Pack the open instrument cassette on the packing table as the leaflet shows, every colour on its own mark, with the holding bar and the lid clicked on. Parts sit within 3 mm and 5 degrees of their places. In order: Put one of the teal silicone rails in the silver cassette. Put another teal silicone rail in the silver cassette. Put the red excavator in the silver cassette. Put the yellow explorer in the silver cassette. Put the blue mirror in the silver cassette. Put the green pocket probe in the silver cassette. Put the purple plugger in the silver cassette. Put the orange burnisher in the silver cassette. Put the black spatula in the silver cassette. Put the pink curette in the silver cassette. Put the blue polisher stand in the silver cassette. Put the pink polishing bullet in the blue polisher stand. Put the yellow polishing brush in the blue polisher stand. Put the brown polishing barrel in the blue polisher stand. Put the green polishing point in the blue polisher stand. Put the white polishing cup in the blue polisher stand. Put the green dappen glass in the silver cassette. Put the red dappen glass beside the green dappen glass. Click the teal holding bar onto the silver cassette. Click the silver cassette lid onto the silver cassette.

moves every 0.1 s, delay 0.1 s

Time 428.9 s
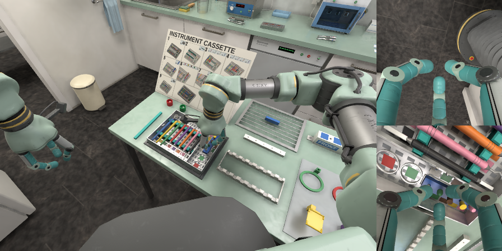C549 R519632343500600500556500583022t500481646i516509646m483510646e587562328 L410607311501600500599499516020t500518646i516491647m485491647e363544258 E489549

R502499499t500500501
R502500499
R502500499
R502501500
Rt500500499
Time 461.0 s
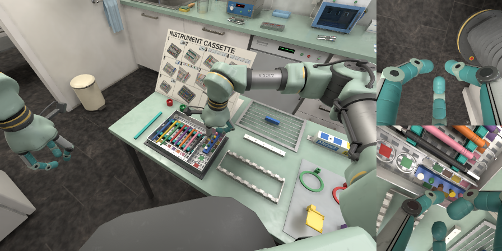C549 R522626346499600500553500585009t500500647i517510608m483509608e590558328 L410607311501600500599499516020t500518646i516491647m485491647e363544258 E489549

R503501497500482500500
R503501496500480500500
R503501496500479500500
R503501496500478500500
R503501495500478500500
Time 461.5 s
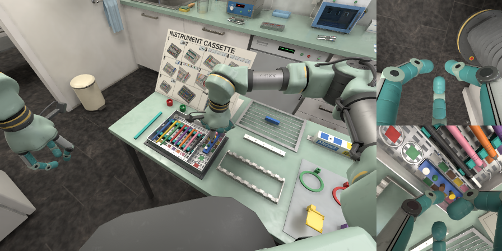C549 R523627346499600500528500596009t500500647i517510608m483509608e590556327 L410607311501600500599499516020t500518646i516491647m485491647e363544258 E489549

R504502495500478500500
R504502495500479500500
R504501496500479500500
R504501497500479500500
R504501497500478500500
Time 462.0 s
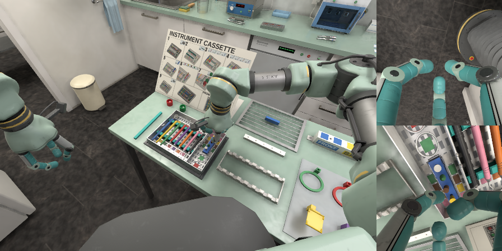C549 R524628344500600500500500600009t500500647i517510608m483509608e591555327 L410607311501600500599499516020t500518646i516491647m485491647e363544258 E489549

R503502496500478500500
R503502495500478500500
R502503495500479500500
R503503496500480500500
R502505497500486500500
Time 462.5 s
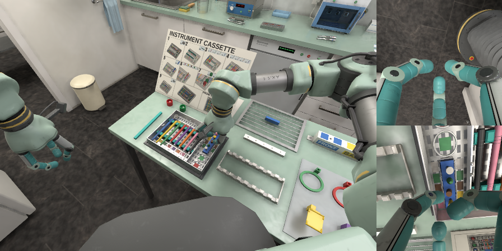C549 R525629343500600500468500595009t500500647i517510608m483509608e592553327 L410607311501600500599499516020t500518646i516491647m485491647e363544258 E489549

R502507498500492500500
R501508499e500509500
R501507499
R500505499
R500504499
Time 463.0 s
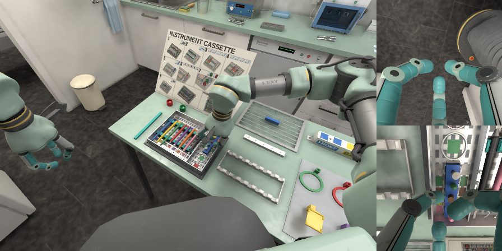C549 R526633342500600499456501590009t500500647i517510608m483509608e592555327 L410607311501600500599499516020t500518646i516491647m485491647e363544258 E489549

hold
R500500499
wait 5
R500498500
hold
R500498501
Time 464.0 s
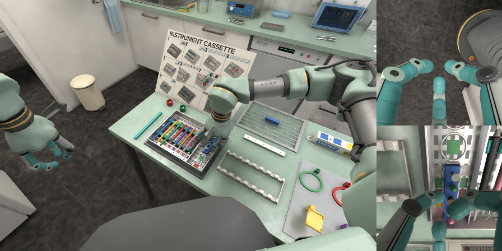C549 R526634342500600499456501590009t500500647i517510608m483509608e592556327 L410607311501600500599499516020t500518646i516491647m485491647e363544258 E489549

R500499501
hold
R499499500
R499498500
R499498501
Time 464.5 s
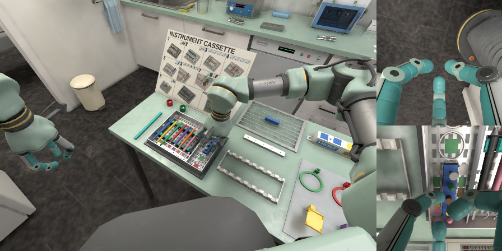C549 R525634343500600499456501590009t500500647i517510608m483509608e591556327 L410607311501600500599499516020t500518646i516491647m485491647e363544258 E489549

hold
R500499501
R499499501
hold
hold
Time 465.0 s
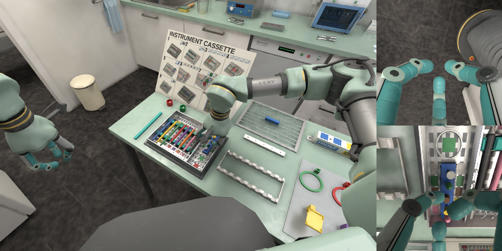C549 R525634344500600499456501590009t500500647i517510608m483509608e591556327 L410607311501600500599499516020t500518646i516491647m485491647e363544258 E489549

R500499500
R500500500
hold
hold
R501499499
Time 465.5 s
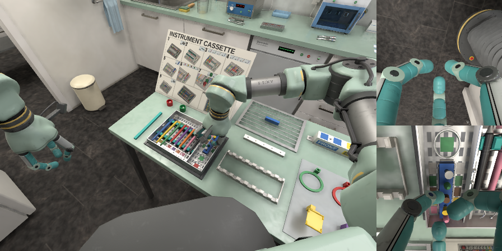C549 R524634344500600499456501590009t500500647i517510608m483509608e590556328 L410607311501600500599499516020t500518646i516491647m485491647e363544258 E489549

hold
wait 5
R501499498
R500499497
R500499496
hold
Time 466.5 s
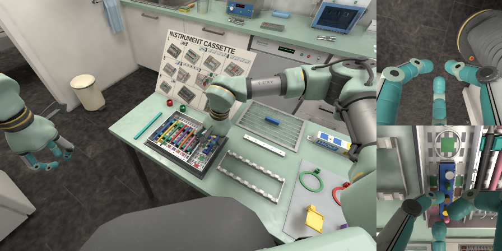C549 R524634344500600499456500590009t500500647i517510608m483509608e590556328 L410607311501600500599499516020t500518646i516491647m485491647e363544258 E489549

R499498497
R499498498
R498498499
R498498499
R497499499
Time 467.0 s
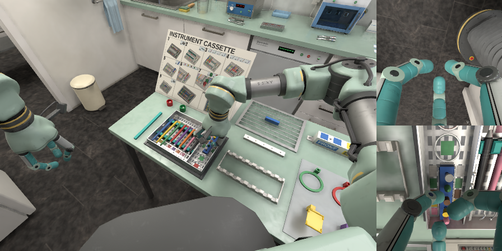C549 R524634343500600499456501590009t500500647i517510608m483509608e590556328 L410607311501600500599499516020t500518646i516491647m485491647e363544258 E489549

R498499500
hold
R501499501
R502499500
R503499500
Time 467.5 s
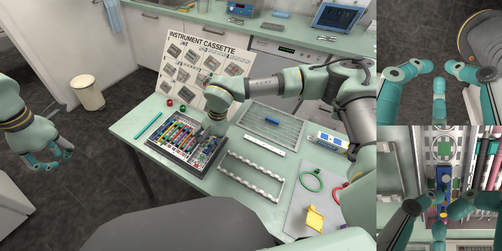C549 R523634344500600499456501590009t500500647i517510608m483509608e589556328 L410607311501600500599499516020t500518646i516491647m485491647e363544258 E489549

hold
hold
hold
R501498499500502500500
R501498499500506500500
R500498499500510500500
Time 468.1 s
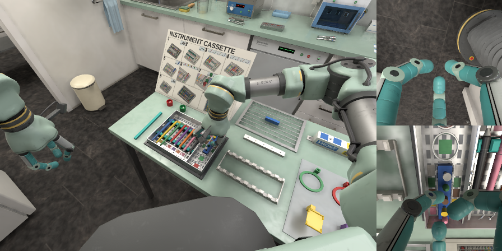C549 R524634344500600499457501590009t500500647i517510608m483509608e589556328 L410607311501600500599499516020t500518646i516491647m485491647e363544258 E489549

R500498499500514500500
R499498498500517500500
R499498498501520500500
R499498498501521500500
R499498499501520501500
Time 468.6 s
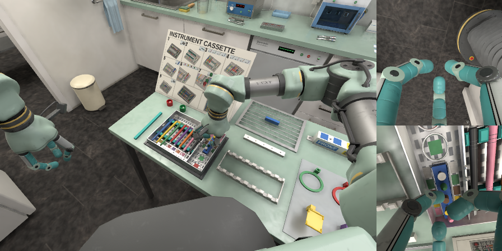C549 R523634344500600500479500598009t500500647i517510608m483509608e589557328 L410607311501600500599499516020t500518646i516491647m485491647e363544258 E489549

R499498500500516501500
R500499501500511500500
R500499501500506500500
hold
R501499500
